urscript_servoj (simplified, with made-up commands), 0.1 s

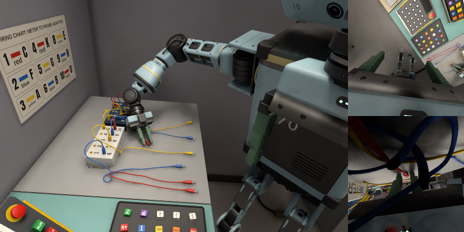R joints 88 89 -114 89 151 -59 61, 316 -456 15, 11 75 -65, -99 14 0, 22. L joints 125 21 -76 76 -75 114 -119, 486 116 416, 0 -1 -100, 0 -100 1, 110. Torso joints 489. Base. Camera 696 134 587, -56 -63 -53, -77 63 7
right: servoj([1.5407, 1.5483, -1.9911, 1.5554, 2.6342, -1.0383, 1.0615])
right: rq_move(204)
left: servoj([2.1823, 0.3670, -1.3294, 1.3327, -1.3071, 1.9910, -2.0766])
left: rq_move(0)
set_torso([0.489])
set_base([0.000, 0.000, 0.0000])

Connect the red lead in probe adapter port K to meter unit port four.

right: servoj([1.5387, 1.5414, -1.9925, 1.5455, 2.6348, -1.0434, 1.0646])
right: rq_move(255)
left: servoj([2.1831, 0.3658, -1.3293, 1.3314, -1.3072, 1.9914, -2.0765])
set_base([0.000, 0.000, -0.0002])
